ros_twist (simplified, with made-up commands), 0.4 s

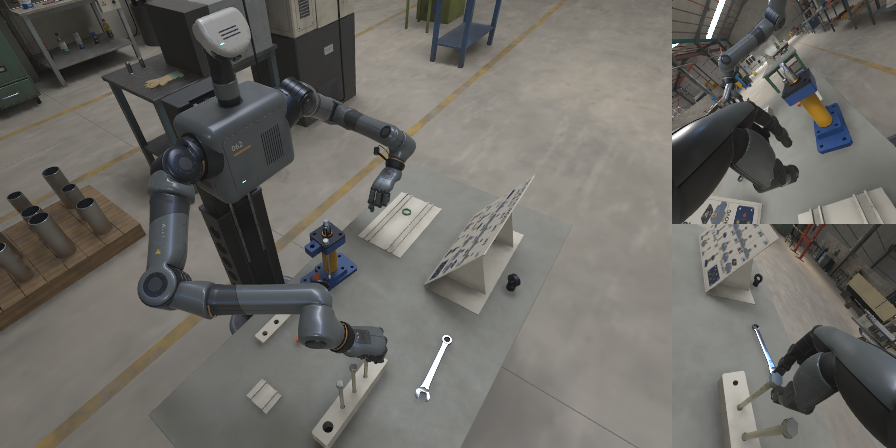R 642 -187 971, 2 5 -100, 69 73 5, 5, tips 16 29 123, 24 57 125, 6 44 67, -13 41 60. L 360 256 976, 5 -27 -96, -15 95 -27, 14, tips 16 -25 123, 25 -67 125, 6 -44 75, -13 -40 67. Base. Camera 884 -540 1839, -48 53 -70, 78 63 -6

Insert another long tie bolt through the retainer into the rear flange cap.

right_twist: {linear: {x: 0.000, y: 0.000, z: 0.000}, angular: {x: 0.00, y: 0.00, z: 0.00}}
right_gripper: {position: 0.007}
right_thumb: {thumb_x: -0.005, thumb_y: -0.019, thumb_z: 0.003}
right_index: {index_x: 0.002, index_y: 0.019, index_z: 0.006}
right_middle: {middle_x: 0.000, middle_y: 0.000, middle_z: -0.004}
right_ring: {ring_x: -0.001, ring_y: -0.001, ring_z: -0.002}
left_twist: {linear: {x: 0.000, y: 0.000, z: 0.000}, angular: {x: 0.00, y: 0.00, z: 0.00}}
left_gripper: {position: 0.014}
left_thumb: {thumb_x: 0.000, thumb_y: 0.000, thumb_z: 0.000}
left_index: {index_x: 0.000, index_y: 0.000, index_z: 0.000}
left_middle: {middle_x: 0.000, middle_y: 0.000, middle_z: 0.000}
left_ring: {ring_x: 0.000, ring_y: 0.000, ring_z: 0.000}
cmd_vel: {linear: {x: 0.000, y: 0.000}, angular: {z: 0.000}}
